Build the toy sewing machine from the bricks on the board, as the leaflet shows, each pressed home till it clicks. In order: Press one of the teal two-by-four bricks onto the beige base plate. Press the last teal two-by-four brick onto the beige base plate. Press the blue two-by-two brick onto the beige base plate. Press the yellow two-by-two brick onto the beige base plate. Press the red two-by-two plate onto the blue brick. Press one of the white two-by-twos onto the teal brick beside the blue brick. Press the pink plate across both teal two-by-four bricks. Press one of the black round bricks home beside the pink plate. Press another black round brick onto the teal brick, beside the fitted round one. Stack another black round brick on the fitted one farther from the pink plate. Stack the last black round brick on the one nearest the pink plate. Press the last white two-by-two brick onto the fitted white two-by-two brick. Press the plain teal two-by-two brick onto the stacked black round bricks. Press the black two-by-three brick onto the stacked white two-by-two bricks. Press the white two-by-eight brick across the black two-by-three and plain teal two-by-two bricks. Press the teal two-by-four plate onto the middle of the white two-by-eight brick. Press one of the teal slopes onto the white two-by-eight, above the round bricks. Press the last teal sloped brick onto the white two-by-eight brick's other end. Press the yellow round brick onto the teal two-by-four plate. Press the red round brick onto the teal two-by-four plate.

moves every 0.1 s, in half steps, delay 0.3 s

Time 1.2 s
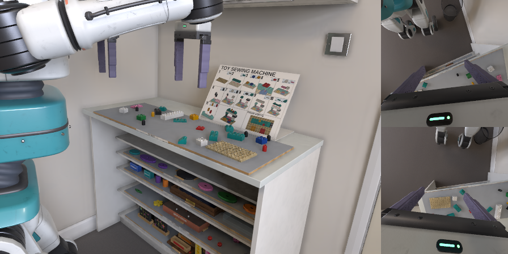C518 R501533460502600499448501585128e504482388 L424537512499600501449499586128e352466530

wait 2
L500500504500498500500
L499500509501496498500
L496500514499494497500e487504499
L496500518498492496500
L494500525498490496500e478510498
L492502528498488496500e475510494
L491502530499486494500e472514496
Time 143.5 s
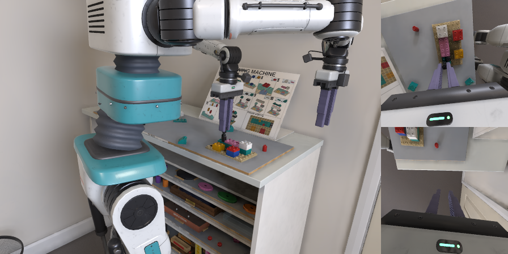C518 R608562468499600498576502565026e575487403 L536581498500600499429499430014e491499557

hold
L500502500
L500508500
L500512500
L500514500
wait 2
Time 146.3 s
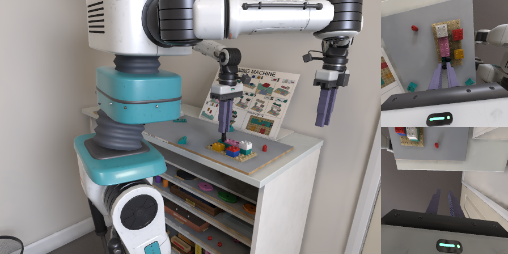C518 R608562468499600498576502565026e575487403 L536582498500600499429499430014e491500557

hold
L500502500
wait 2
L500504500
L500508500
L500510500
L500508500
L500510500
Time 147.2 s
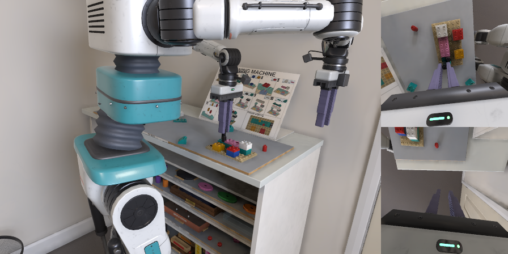C518 R608562468499600498576502565026e575487403 L536583498500600499429499430014e491500557

hold
L500512500
hold
hold
hold
L500500500
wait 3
L500500500500500500518
hold
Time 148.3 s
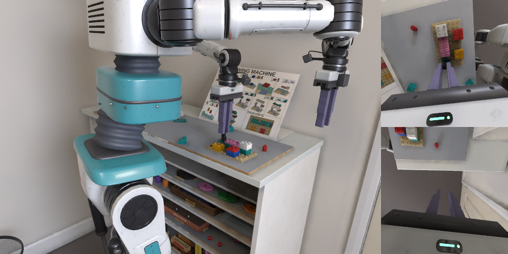C518 R608562468499600498576502565026e575487403 L536583498500600499429499430014e491500557

hold
hold
hold
hold
hold
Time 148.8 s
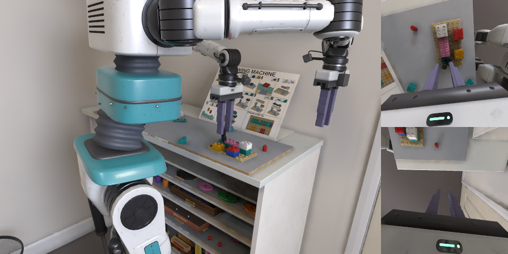C518 R608562468499600498576502565026e575487403 L536583498500600499429499430032e491500557

hold
L500492500
L500484500
L495472504
L486466510
L467476526
L447492543500498500500
L433504557502496501500
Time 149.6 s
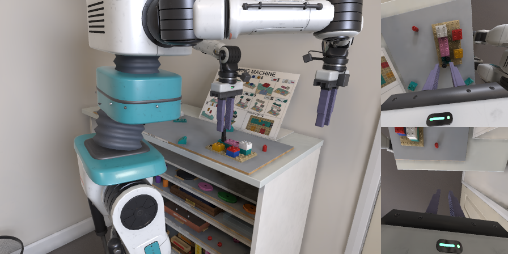C518 R608562468499600498576502565026e575487403 L535579498500600499429499430032e490498558

L425508566501494503500
L422508567499494502500
L422508564500494500500
L420508563502494501500
L419508565501494503500e394492533
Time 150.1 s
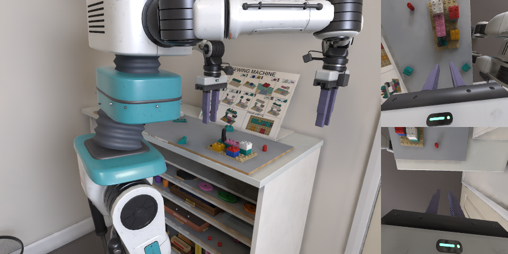C518 R608562468499600498576502565026e575487403 L520577511500600499431499428032e475496570

L421508566501494503500
L424510565501494503500
L422512564501494503500
L417512564502492501500
L413512559502492501500
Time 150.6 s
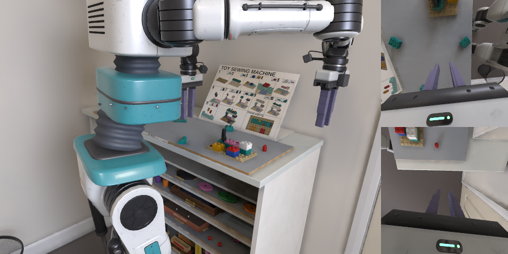C518 R608562468499600498576502565026e575488403 L496579530500600499436499423032e438495581

L409512551501494503500
L406512538501496503500
L406512526502496501500
L413516518502494501500
L427522515
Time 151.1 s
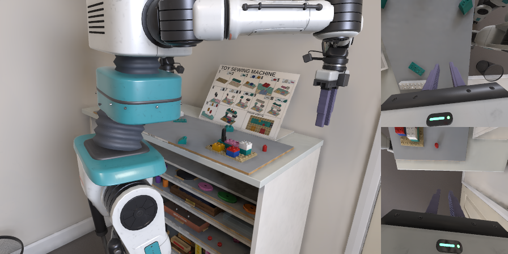C518 R608562468499600498576502565026e575488403 L475582545499600499440499420032e409495577

L452534508
L477542502
L492536502500498500500
L500524500
hold
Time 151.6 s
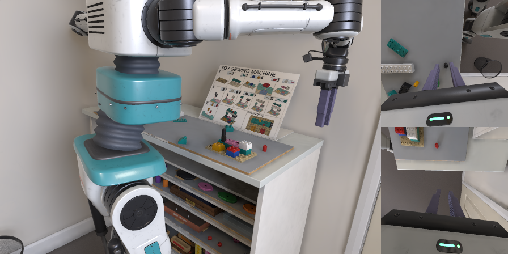C518 R608562468499600498576502565026e575488403 L454588550499600500443499418032e385492563

L500502500
hold
hold
L500500500500500500468
hold
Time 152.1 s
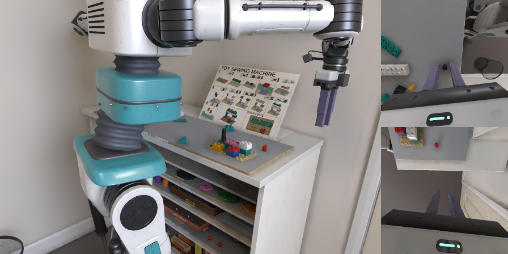C518 R608562468499600498576502565026e575487403 L453594550499600500444499417032e387493565

hold
hold
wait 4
L500492500
L501484498
L504472498
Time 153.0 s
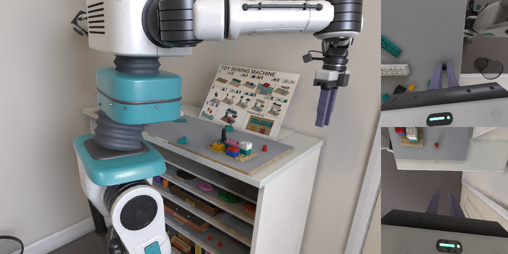C518 R608562468499600498576502565026e575487403 L453594550499600499444499417014e387493565

L512464496499502502500
L535468489499508502500
L558476482500512500500
L575482474500518500500
L584484468500522500500e608508558
